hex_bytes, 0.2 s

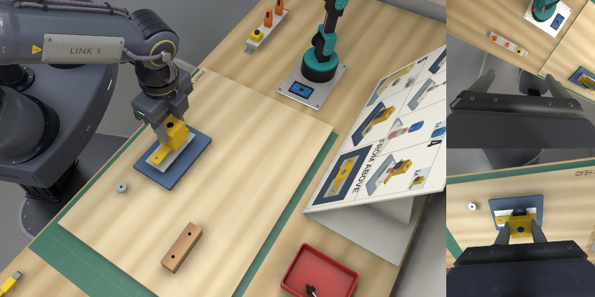R -118 603 444, 0 100 0, 56 0 83, 41. L 59 438 786, 0 100 0, -19 0 -98, 110. Base. Camera 1459, -2 84 55, 100 2 0

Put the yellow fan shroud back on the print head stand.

7FB803812800800800B71800800800800800800000800800800
